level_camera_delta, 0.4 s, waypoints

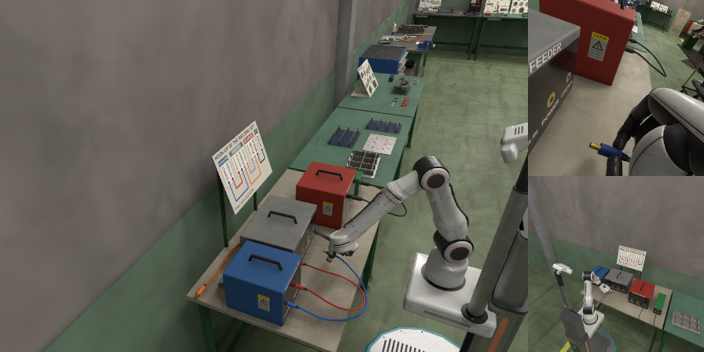R 281 1239 1303, -22 96 17, 56 -2 83, 1, tips 25 50 154, 26 80 156, 9 64 89, -14 61 79, -31 59 72. Base. Camera 1318, -1 52 85, 100 3 0

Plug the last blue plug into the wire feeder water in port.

R494515497492500488499t502519491i504482490m500500500r500500500l501500500 B500500500
